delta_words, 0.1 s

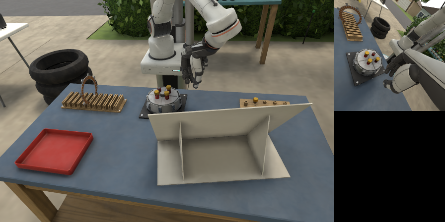R 71 494 778, -1 100 0, -45 0 90, 21, tips 21 45 176, 34 88 178, 9 88 177, -14 57 94, -31 56 84. Base. Camera 636, -4 64 77, 100 7 0

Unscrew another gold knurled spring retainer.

R left 36 up 3 near 2 cw 19 close 1t500500500i500499500r500500500l501500500 B500500500
